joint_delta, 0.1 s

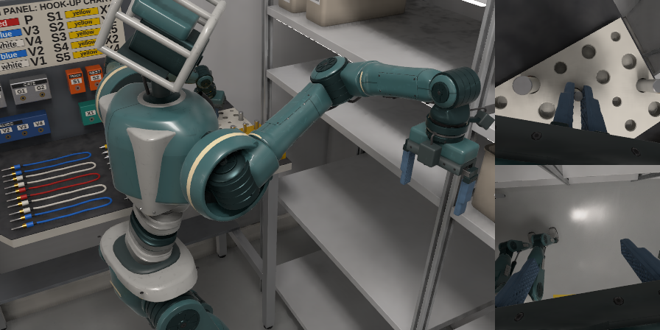R joints 112 -8 72 98 64 106 83, 317 -490 365, 0 0 -100, 0 -100 0, 110. L joints 66 74 -85 80 65 -55 -126, 504 561 37, 34 26 -90, 61 -79 0, 11. Torso joints 434. Base. Camera -423 -935 936, 49 68 -54, 81 -59 -1

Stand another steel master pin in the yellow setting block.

L507505505508502487497489 B500500500
